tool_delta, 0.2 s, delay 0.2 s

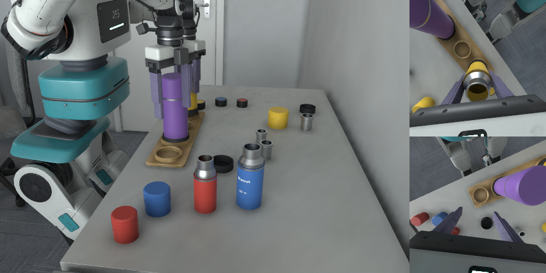R -82 332 876, 0 100 0, 63 0 77, 92. L -61 381 1208, 0 100 0, -79 0 62, 67. Base. Camera 501, 0 43 90, 100 0 0

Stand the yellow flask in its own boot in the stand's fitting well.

R500500500 L500500514500500500490 B500500500
